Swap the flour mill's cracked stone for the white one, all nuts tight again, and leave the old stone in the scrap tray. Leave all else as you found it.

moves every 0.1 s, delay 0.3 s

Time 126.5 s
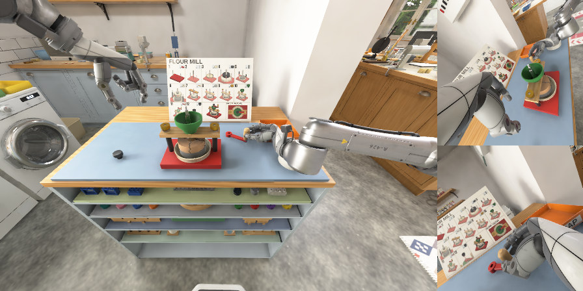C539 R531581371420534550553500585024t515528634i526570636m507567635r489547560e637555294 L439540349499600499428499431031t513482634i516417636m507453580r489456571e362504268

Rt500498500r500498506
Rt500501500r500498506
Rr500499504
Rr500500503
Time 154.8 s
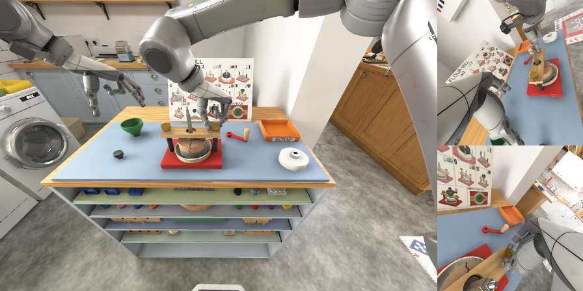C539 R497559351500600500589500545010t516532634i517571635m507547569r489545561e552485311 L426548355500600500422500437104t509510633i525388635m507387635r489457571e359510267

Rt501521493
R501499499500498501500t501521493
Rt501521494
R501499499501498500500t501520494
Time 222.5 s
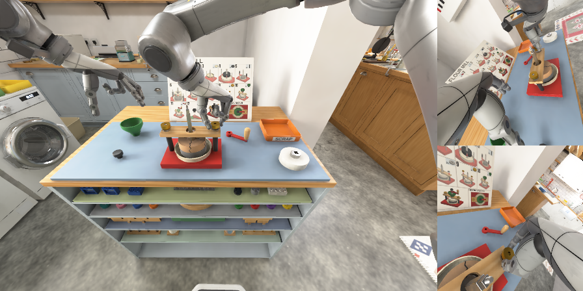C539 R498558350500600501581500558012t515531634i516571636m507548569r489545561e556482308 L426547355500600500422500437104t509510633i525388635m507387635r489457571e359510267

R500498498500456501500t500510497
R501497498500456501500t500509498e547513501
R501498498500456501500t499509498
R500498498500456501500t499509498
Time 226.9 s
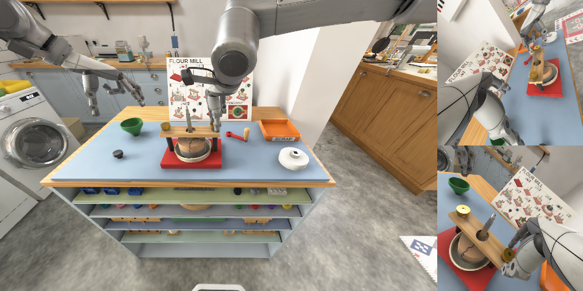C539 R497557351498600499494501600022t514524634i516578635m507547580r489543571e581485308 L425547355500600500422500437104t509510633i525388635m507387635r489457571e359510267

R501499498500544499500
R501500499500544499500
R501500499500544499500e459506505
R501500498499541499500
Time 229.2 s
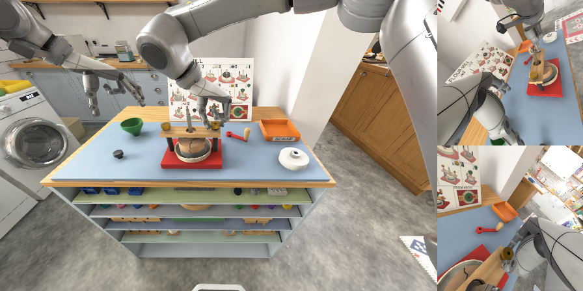C539 R498558350499600501596500529013t515531634i516573636m507547579r489544570e549484310 L426547355500600500422500437104t509510633i525388635m507387635r489457571e359510267

Ri501493498m500500497r500501497
Ri501492498m500500497
R501500499500496500500m500500497r500501498
R501499500500490500500t501507498r500501498
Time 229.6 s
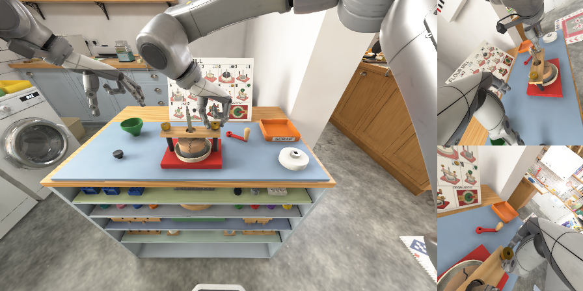C539 R498558350499600501596500529013t515531634i516573636m507548574r489544566e549484310 L426547355500600500422500437104t509510633i525388635m507387635r489457571e359510267

R501499500500478500500t501507498
R501499499500466500500t501507498r500501499e522492494
R501498499500458501500t500508498i501490498m500501499r500501499
R501498499500457501500t501509498i502489497m500501498r500501498
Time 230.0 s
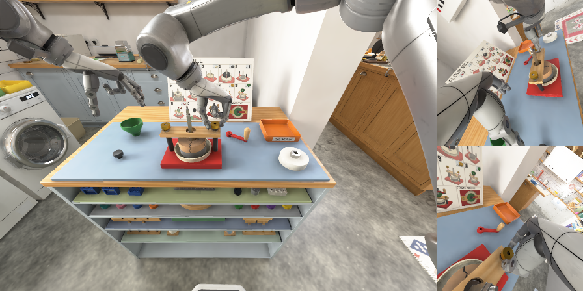C539 R498558350500600501592500539013t515531634i516573636m507548571r489545563e551483310 L426547355500600500422500437104t509510633i525388635m507387635r489457571e359510267

R501498499500456501500t501510498i502488497
R500498499501457501500t501511497i502487496m500500498e541504499
R500498499501457501500t501511497i502487497r500500499
R500498499500456500500t501511497
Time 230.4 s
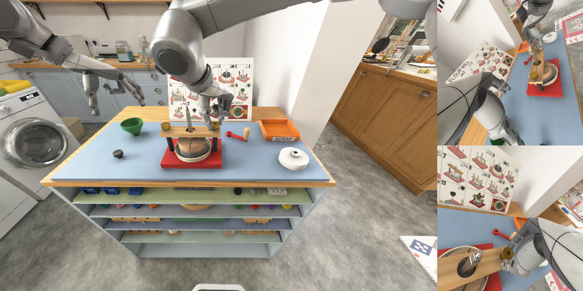C539 R498558350499600500555501583013t515532634i516572636m507549570r489546562e566482308 L426547355500600500422500437104t509510633i525388635m507387635r489457571e359510267

R501498499500456500500t501511497
R501498499500456501500t501511497e544526505
R501498499499456501500t501511497
R501497499499457501500t501511497
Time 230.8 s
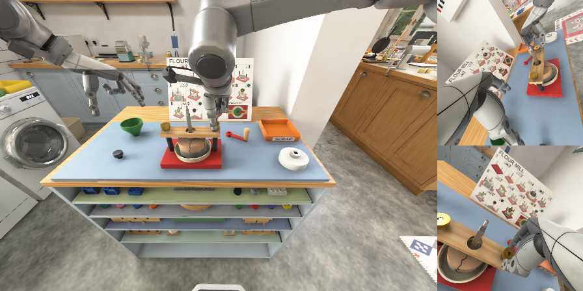C539 R497558351500600500496500600012t515532634i516571636m508548568r489546561e584487308 L425547355500600500422500437104t509510633i525388635m507387635r489457571e359510267

R501498499499465502500t501511497
R501499499499476502500t501511497
R501500499499488501500t501512497
Rt500511497i501490497
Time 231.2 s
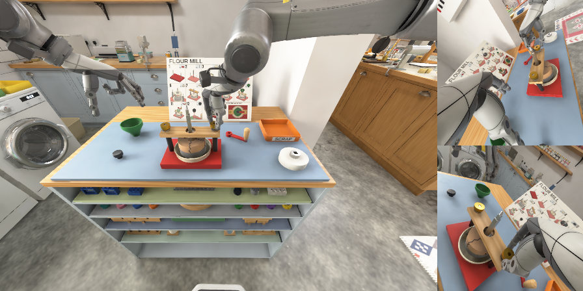C539 R497557351501600500439501579012t515531634i516571636m507548568r489546560e598500311 L425547355500600500422500437104t509510633i525388635m507387635r489457571e359510267

Rt500507498i501493498
R501499499500500501500t500505499i501495499m499500501r500500501
Rt500505499m499500502r500499502
Rt500506499m500499503r500499503
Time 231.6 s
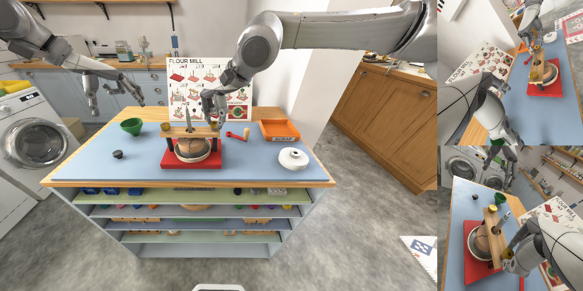C539 R497557350500600499427501568012t515531634i516571635m507548568r489546560e600503312 L425547355500600500422500437104t509510633i525388635m507387635r489457571e359510266

Rt500506499
hold
hold
hold
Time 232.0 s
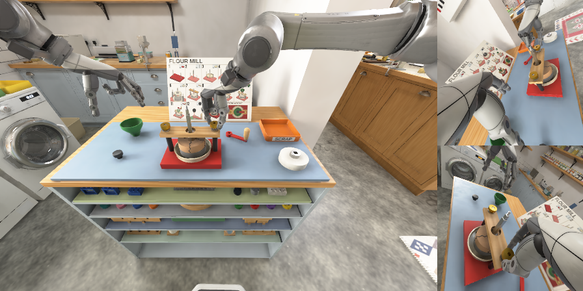C539 R497557351499600499427500568012t515531634i517571636m507548570r489545563e600504312 L425547355500600500422500437104t509510633i525388635m507387635r489457571e359510267

R501498499
R501496499i500495499m500500502r500500501
R501494499
R501493499t500505499
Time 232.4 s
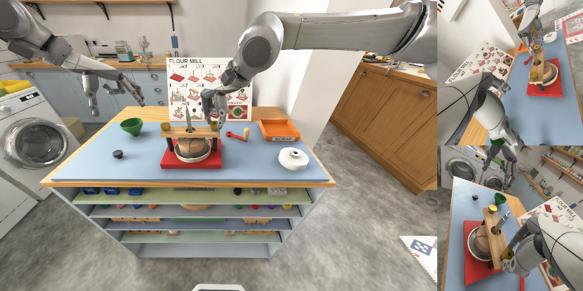C539 R497557351499600499427500568012t515531634i517571636m507547571r489545564e600504312 L425547355500600500422500437104t509510633i525388635m507387635r489457571e359510267

R501492499
R501492499
R501493499
R502493499
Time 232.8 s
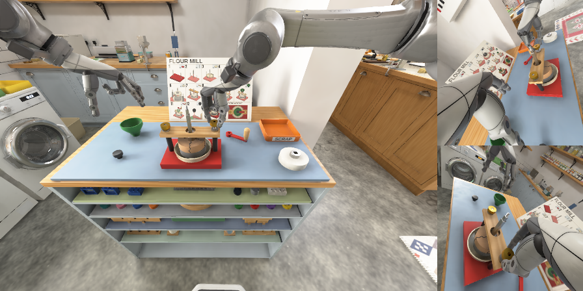C539 R497555351499600499427500568012t515531634i516572636m507547573r489545564e600503312 L425547355500600500422500437104t509510633i525388635m507387635r489457571e359510267

R502493499
R501494498t501506498i501494498
R501496498t501507498i501493498m500500499r500500499
Rt501508498i501492498m500501498r500500498
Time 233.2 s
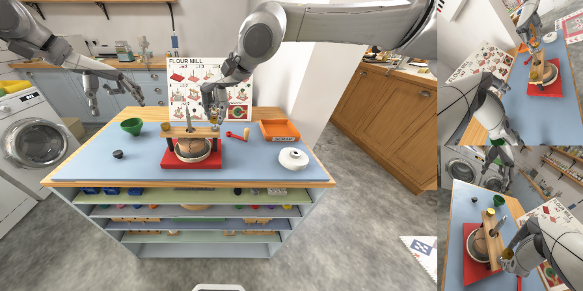C539 R497552351499600499427500568012t515531634i516572636m507547573r489545564e600502311 L425547355500600500422500437104t509510633i525388635m507387635r489457571e359510267

R501498499t501509498i501491498m500501497
Rt501510498i502490498r500501498e497497500
Rt501510498m500500498r500501498
Rt501510498m500500498
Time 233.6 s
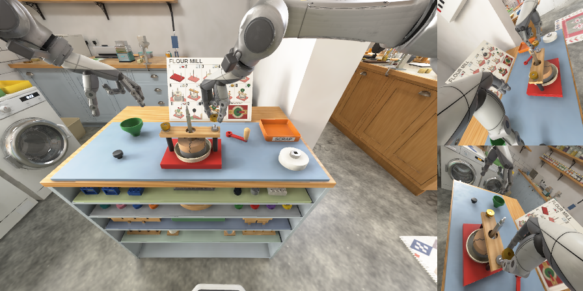C539 R497551351499600499427500568012t515531634i516571635m507548571r489545563e600502311 L425547355500600500422500437104t509510633i525388635m507387635r489457571e359510267

Rt501510498
Lm500503500
Li497500500m498520497
Li494500500m498550481
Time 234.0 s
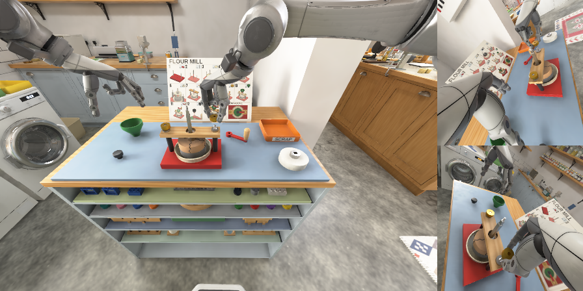C539 R497551351499600499427500568012t515532634i517571636m507548568r489546561e600501311 L425548355500600500422500437104t509510633i525388635m507387635r489457571e359510267

Li492500499m500558456
Lm501540452
Li497500500m502515467
hold
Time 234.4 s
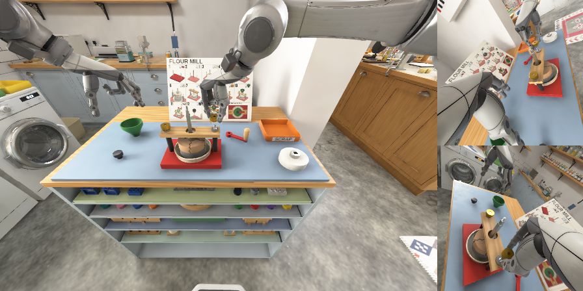C539 R497551351499600499427500568012t515532634i517571636m507548568r489546561e600501311 L425548355500600500422500437087t509510633i521387634m505426624r489457571e359510267

Lm500501496
hold
Lt501495501i500505501
R503499498500501500500 L503499499500502500500t501492501i500509501
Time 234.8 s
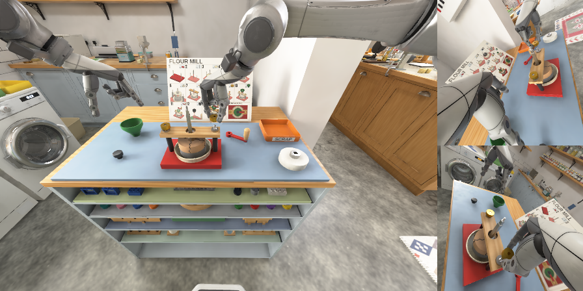C539 R497551351499600499427500568012t515532634i517571636m507548568r489546561e600501311 L425548355500600500422500437073t509510633i516388634m507453581r489457571e359510267

R506499498500502500500 L505499498500504500500t502489501i500511501
R510498497500504500500 L508499498500507500500t502489500i500510500
R514498495500506500500 L512499497500510500500t502490500i500510500
R518498494500507500500 L515498497500514500500t502490500i500510500
R521498493500508500500 L517498496500516500500t502490500i500510500
